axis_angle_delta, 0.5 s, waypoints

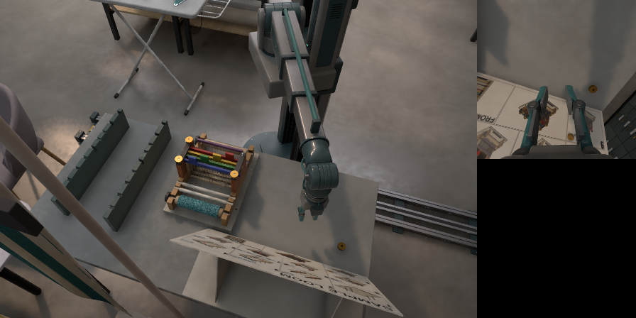R 172 755 130, 0 0 -100, -99 14 0, 31. Base. Camera 491 1188 1109, -13 -58 -81, -97 22 -1

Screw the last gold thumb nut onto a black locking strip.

position: -10.9 8.1 -7.5; rotation: 0.02 0.00 1.00 21.4
base: 0.0 0.0 0.0
